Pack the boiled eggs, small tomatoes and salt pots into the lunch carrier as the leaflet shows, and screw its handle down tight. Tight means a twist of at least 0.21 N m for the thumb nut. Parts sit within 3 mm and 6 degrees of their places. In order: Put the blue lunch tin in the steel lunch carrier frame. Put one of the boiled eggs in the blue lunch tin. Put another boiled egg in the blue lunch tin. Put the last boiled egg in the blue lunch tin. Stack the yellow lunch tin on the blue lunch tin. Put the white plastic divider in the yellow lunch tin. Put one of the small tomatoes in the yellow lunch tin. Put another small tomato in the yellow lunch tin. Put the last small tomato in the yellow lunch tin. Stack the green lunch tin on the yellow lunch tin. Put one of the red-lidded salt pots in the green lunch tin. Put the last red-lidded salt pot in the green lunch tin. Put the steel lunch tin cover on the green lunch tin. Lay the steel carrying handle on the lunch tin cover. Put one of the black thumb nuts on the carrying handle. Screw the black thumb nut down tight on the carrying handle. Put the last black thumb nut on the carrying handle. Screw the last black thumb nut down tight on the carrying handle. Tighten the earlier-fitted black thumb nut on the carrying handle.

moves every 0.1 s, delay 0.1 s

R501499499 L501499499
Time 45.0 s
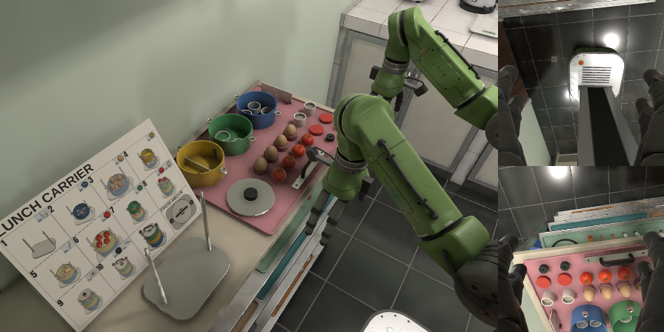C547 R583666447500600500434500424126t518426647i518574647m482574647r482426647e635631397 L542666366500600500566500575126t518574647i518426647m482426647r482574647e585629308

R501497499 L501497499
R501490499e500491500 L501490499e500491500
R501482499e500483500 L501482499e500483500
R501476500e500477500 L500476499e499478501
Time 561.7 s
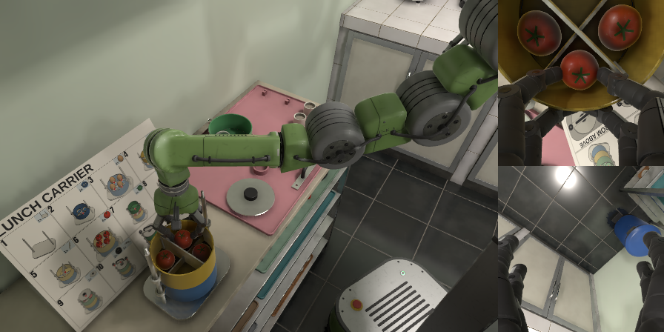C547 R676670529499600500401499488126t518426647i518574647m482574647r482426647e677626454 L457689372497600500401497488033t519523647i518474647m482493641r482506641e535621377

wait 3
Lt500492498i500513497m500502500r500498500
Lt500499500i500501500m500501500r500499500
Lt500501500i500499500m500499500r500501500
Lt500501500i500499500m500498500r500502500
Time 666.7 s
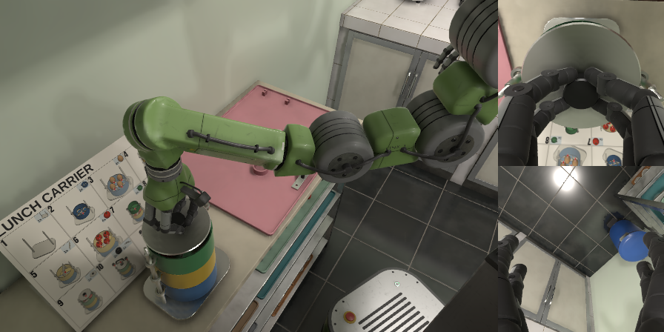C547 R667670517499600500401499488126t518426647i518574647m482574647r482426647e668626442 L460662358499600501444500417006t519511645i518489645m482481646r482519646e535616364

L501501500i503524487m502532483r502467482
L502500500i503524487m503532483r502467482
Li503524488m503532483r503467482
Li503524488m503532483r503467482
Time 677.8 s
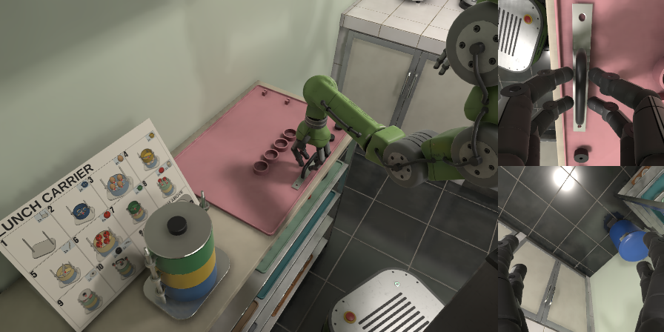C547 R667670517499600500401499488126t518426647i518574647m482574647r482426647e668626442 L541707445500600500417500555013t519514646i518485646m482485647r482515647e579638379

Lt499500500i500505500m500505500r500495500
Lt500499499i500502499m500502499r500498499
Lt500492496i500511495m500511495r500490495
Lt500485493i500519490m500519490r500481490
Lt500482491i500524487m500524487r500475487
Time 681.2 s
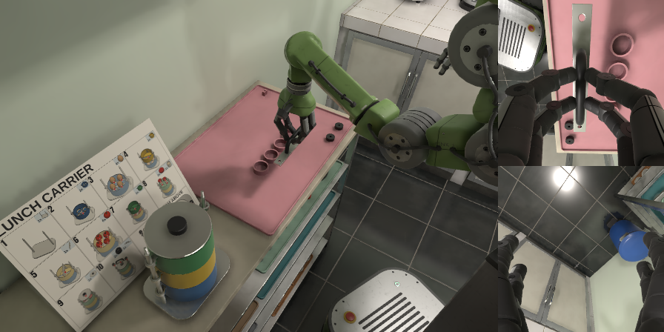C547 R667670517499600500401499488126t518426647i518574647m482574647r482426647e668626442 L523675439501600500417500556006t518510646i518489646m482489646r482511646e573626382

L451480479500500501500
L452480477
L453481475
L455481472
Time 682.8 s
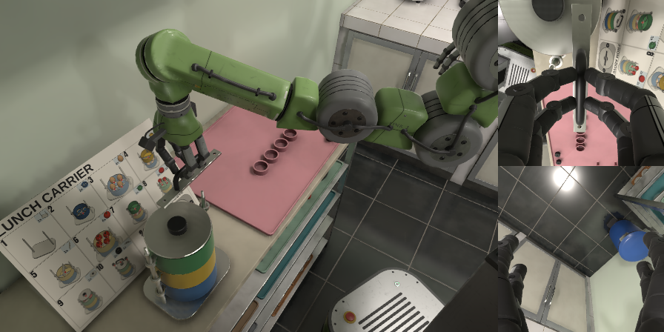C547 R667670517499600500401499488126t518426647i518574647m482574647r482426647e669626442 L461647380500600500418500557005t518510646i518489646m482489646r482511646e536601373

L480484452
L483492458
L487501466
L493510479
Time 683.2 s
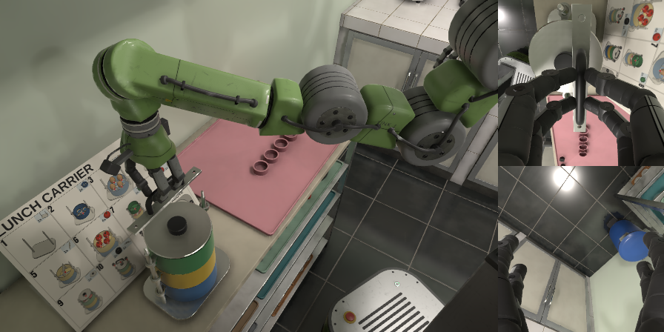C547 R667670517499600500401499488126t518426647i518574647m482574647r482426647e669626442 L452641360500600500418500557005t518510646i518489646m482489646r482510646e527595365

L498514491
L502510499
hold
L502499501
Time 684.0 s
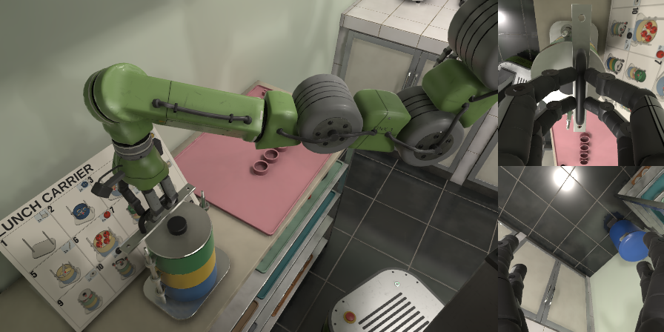C547 R667670517499600500401499488126t518426647i518574647m482574647r482426647e668626442 L450646355500600499418500557005t518510646i518489646m482489646r482510646e526597362

L513500501t501485493i499523488m499523488r499477488
L513499501
L512500500
L511499500
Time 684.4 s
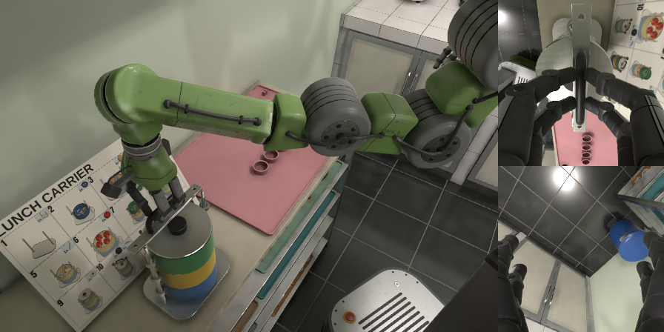C547 R667670517499600500401499488126t518426647i518574647m482574647r482426647e668626442 L454647355499600499418500557005t519510646i518489646m482489646r482510646e530599363

L508499500
L505499500
L503499499
hold
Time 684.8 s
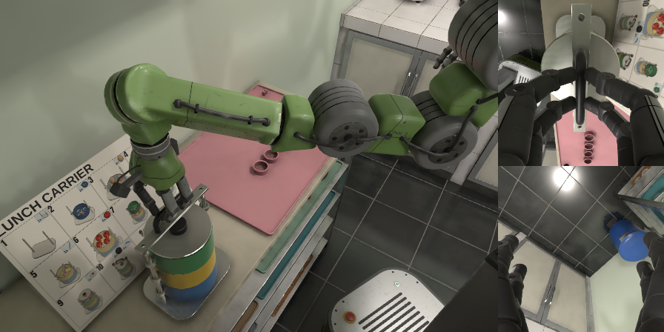C547 R667670517499600500401499488126t518426647i518574647m482574647r482426647e668626442 L457647355499600499418500557005t519510646i518489646m482489646r482510646e532600363

hold
L502499500501501500500
hold
L502498500500500500500
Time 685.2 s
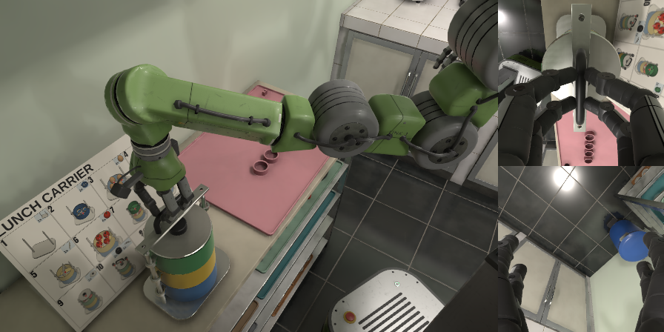C547 R667670517499600500401499488126t518426647i518574647m482574647r482426647e668626442 L457647355500600500418500557005t519510646i518489646m482489646r482510646e533600363

L501498499
hold
hold
L501499500
L500498501
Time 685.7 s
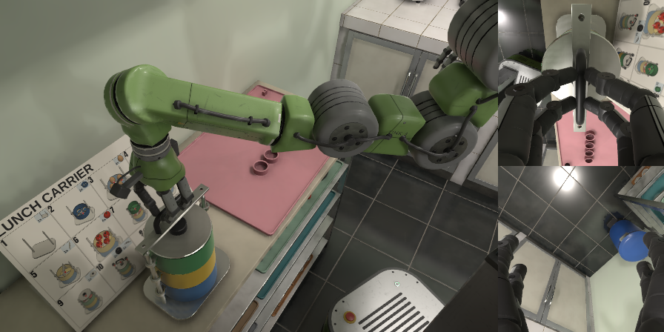C547 R667670517499600500401499488126t518426647i518574647m482574647r482426647e668626442 L457647355500600500418500557005t519510646i518489646m482489646r482510646e532600363

hold
L501498500
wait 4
L503498500
hold
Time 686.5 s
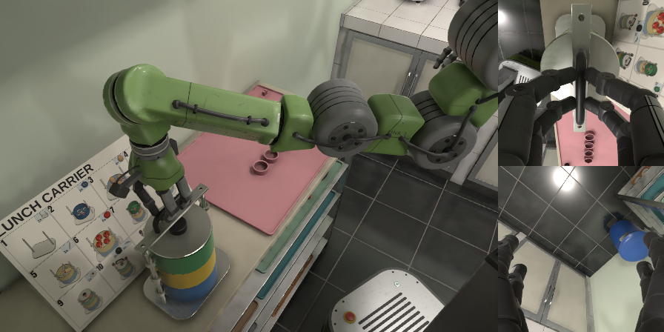C547 R667670517499600500401499488126t518426647i518574647m482574647r482426647e668626442 L457647355500600500418500557005t519510646i518489646m482489646r482510646e532600363

hold
hold
L502500500
L501501500
hold
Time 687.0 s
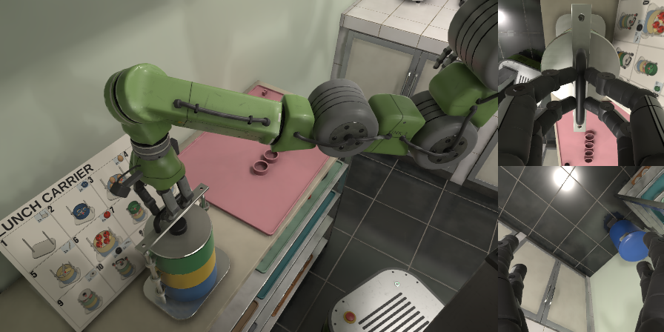C547 R667670517499600500401499488126t518426647i518574647m482574647r482426647e668626442 L457647355500600500418500557005t519510646i518489646m482489646r482510646e532600363

hold
L502498499
hold
hold
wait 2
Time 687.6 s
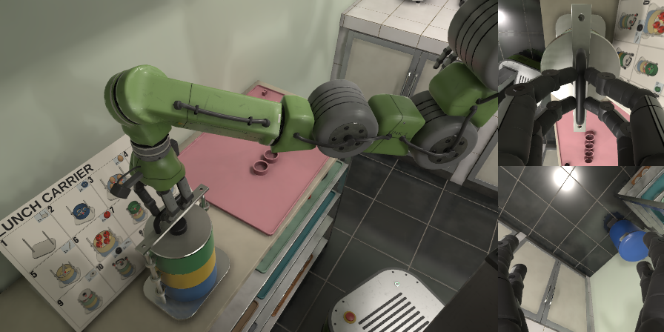C547 R667670517499600500401499488126t518426647i518574647m482574647r482426647e668626442 L457647355500600500418500557005t519510646i518489646m482489646r482510646e532600363

L501500499
L501501499
L502501499
L502502499
hold
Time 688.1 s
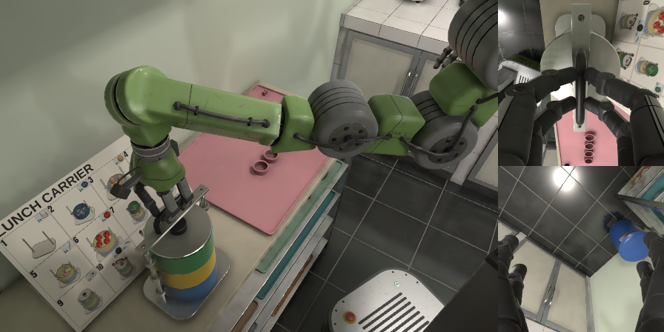C547 R667670517499600500401499488126t518426647i518574647m482574647r482426647e668626442 L457648355500600500418500557005t519510646i518489646m482489646r482510646e532600363

L501500499
hold
hold
L501501499
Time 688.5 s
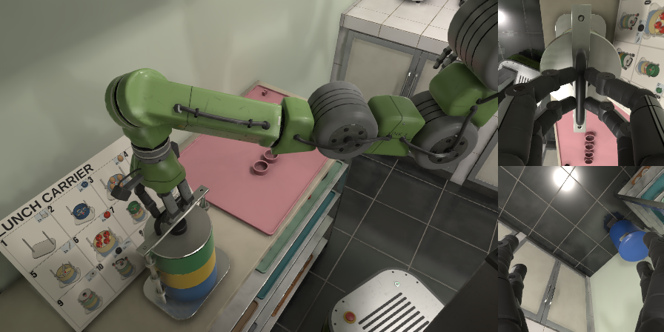C547 R667670517499600500401499488126t518426647i518574647m482574647r482426647e668626442 L457648355500600500418500557005t519510646i518489646m482489646r482510646e532601363

L501503500
L501504500
L502505500
L502505500
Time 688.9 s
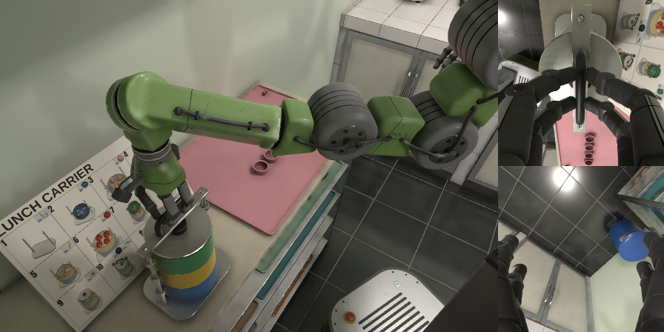C547 R667670517499600500401499488126t518426647i518574647m482574647r482426647e669626442 L457650355500600500418500557005t519510646i518489646m482489646r482510646e532602363

L502504500
L501503500
L501502500
hold
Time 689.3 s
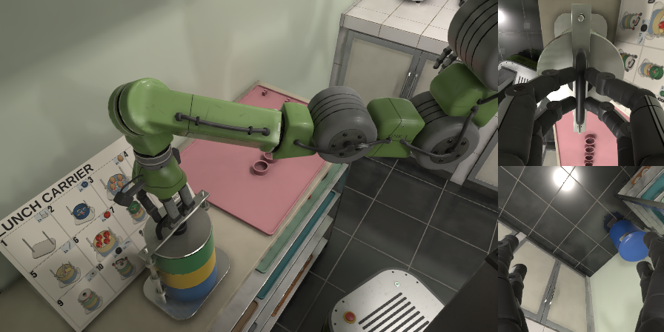C547 R667670517499600500401499488126t518426647i518574647m482574647r482426647e668626442 L457652355500600500418500557005t519510646i518489646m482489646r482510646e533603363

L502500499
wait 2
Lt499489495i500518491m500518492r500483492
Lt500496499i500506498m500506498r500494498
Lt500501500i500499500m500499500r500501500
Li500499500m500499500r500501500
L501501500t500502500i500498500m500498500r500501500
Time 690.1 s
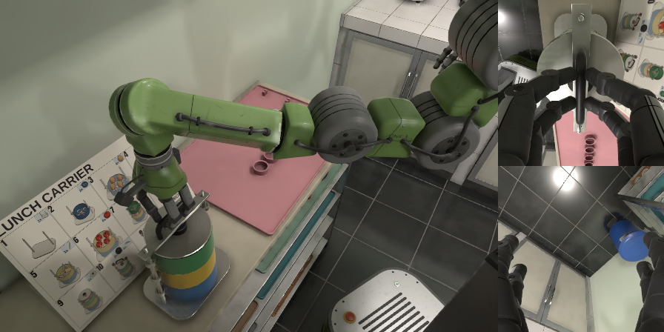C547 R667670517499600500401499488126t518426647i518574647m482574647r482426647e668626442 L457652355500600500418500557008t519512646i518487646m482487646r482512646e533603363

Lt500502500i500498500m500498500r500502500
Lt500506500i500494500m500494500r500506500
Lt500509500i500491500m500492500r500509500
Li500493500
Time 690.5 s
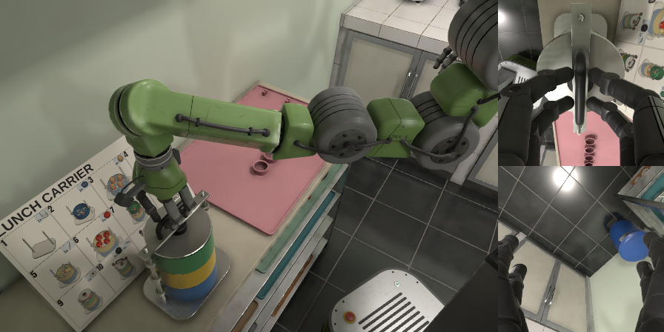C547 R667670517499600500401499488126t518426647i518574647m482574647r482426647e668626442 L457653355500600500418500557016t519516646i518483646m482484646r482516646e533603363

hold
L502497499
L501493500
L501488500
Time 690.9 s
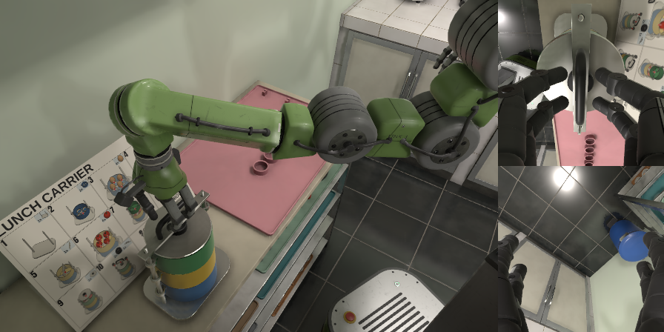C547 R667670517499600500401499488126t518426647i518574647m482574647r482426647e668626442 L457652355500600500418500557028t519522646i518478646m482478646r482522646e533603363

L500482500
L501478500
L502478499
L502481499
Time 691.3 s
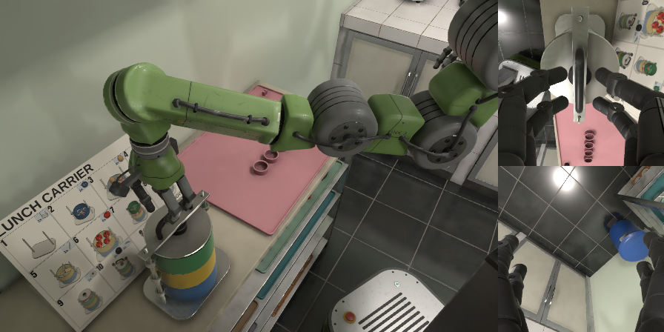C547 R667670517499600500401499488126t518426647i518574647m482574647r482426647e668626442 L457645355500600500418500557028t519522646i518478646m482478647r482522646e532600363

L502488500
L501495500
hold
hold
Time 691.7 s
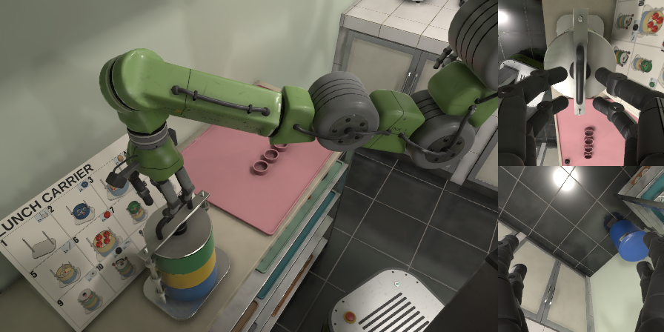C547 R667670517499600500401499488126t518426647i518574647m482574647r482426647e668626442 L457641355500600500418500557028t519522646i518478646m482478647r482522646e532596363

L509501512500503500500t500499500i500501500m500501500r500499500
L517503526500506500500t500497499i500505499m500505499r500495499
L525504539500510500500t500499500i500501500m500501500r500499500
L528504545500512500500t500498500i500504499m500504499r500496499
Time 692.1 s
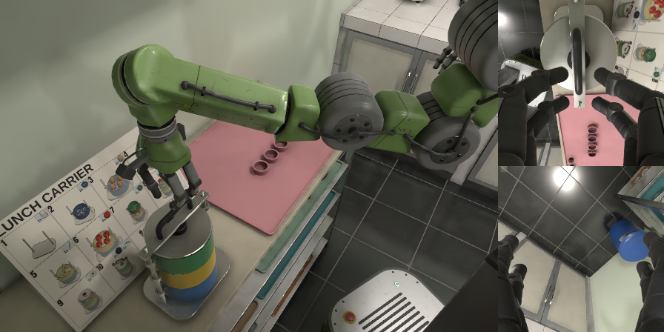C547 R667670517500600500401500488126t518426647i518574647m482574647r482426647e668626442 L461643362500600500421500562024t519520646i518480646m482480646r482520646e535598365

L530506547500512500500t500501501i500499501m500498501r500502501
L531508547501512499500
L532509547501513499500i500498501
L532508547500513499500m500499500r500501500
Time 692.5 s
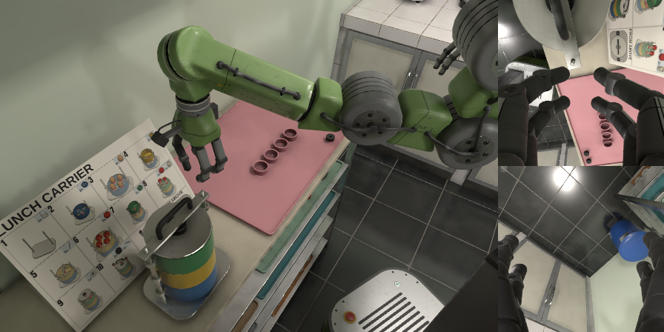C547 R667670517499600500401499488126t518426647i518574647m482574647r482426647e668626442 L473645382499600500433500574025t519521647i518480647m482479647r482521647e546602372

L532508547500513499500
L533508546501513499500
L534509547501513499500
L533509547501514499500
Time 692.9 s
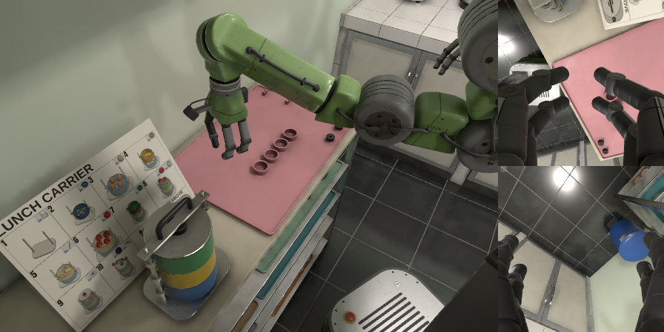C547 R667670517499600500401499488126t518426647i518574647m482574647r482426647e668626442 L485649402499600500448500586026t519521647i518479647m482479647r482521647e555607378

L533509546500515499500
L533509544500515499500
L534509544501515500500
L536510544501515500500
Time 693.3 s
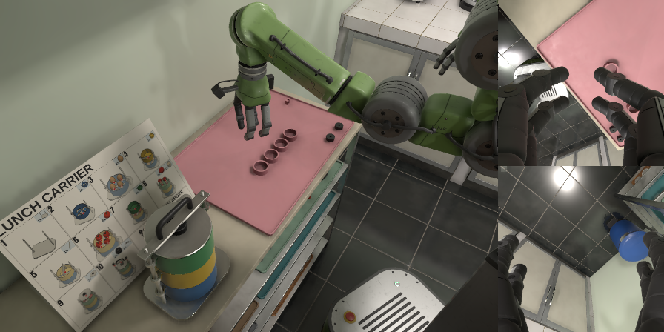C547 R667670517499600500401499488126t518426647i518574647m482574647r482426647e668626442 L499653421500600499468501595026t519521647i518479647m482479647r482521647e561610382

L536510542501515499500
L537510541501515499500
L537509541501515499500
L538509542501516500500
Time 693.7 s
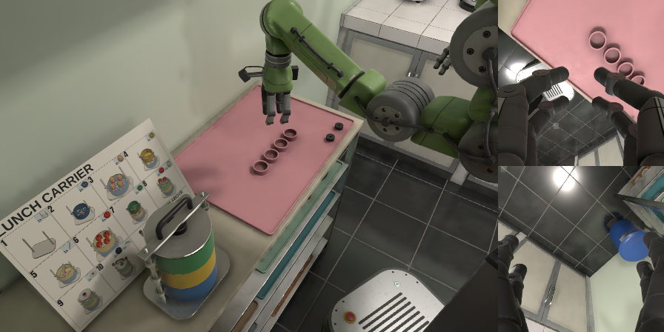C547 R667670517499600500401499488126t518426647i518574647m482574647r482426647e668626442 L514657439500600499489501599026t519521647i518479647m482479647r482521647e566613386

L538508541501516500500
L538508540501515500500
L539509539501514499500
L539509538501513499500
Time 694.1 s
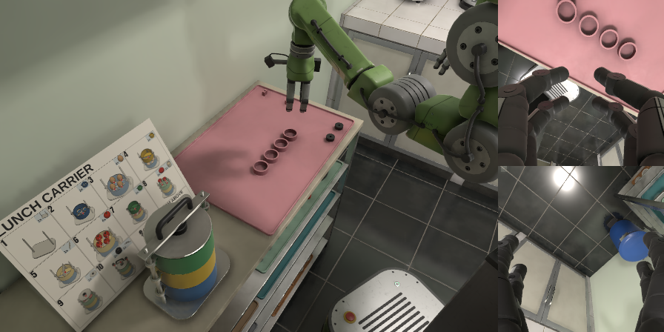C547 R667670517499600500401499488126t518426647i518574647m482574647r482426647e668626442 L529661457499600499511501599026t519521647i518479647m482479647r482521647e569615393

L540507537501513499500
L540506537501513500500
L541506537501513500500
L542508537501513500500
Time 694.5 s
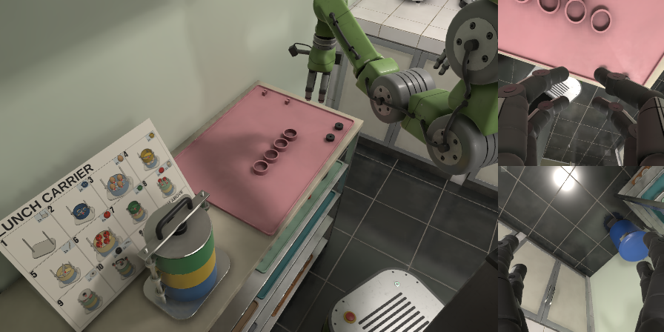C547 R667670517499600500401499488126t518426647i518574647m482574647r482426647e668626442 L546664473499600499530501596026t519521647i518479647m482479647r482521647e572616401

L542512535501513499500
L540518533501514499500
L536527530502513499500
L531536527502512500500
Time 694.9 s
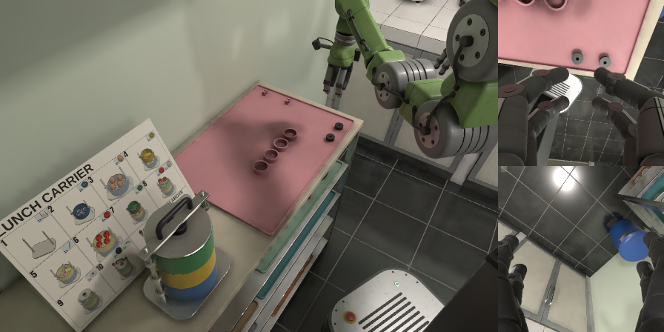C547 R667670517499600500401499488126t518426647i518574647m482574647r482426647e668626442 L563671488500600498548502588026t519521647i518479647m482479647r482521647e576617412

L524543520502507500500
L518547514
L510548507
L503544504
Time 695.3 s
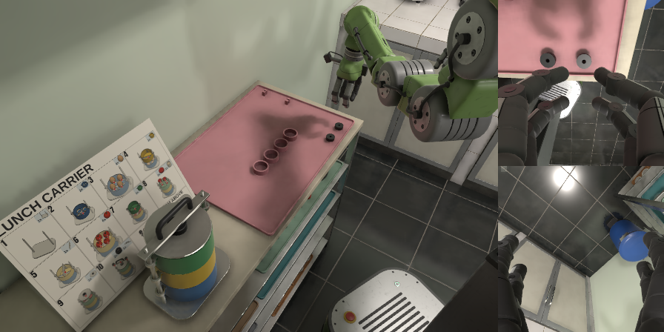C547 R668670517499600500401499488126t518426647i518574647m482574647r482426647e669626442 L573689496500600499555501583026t519521647i518479647m482479647r482521647e580621419

L499533501
L497523499
L497512498
hold
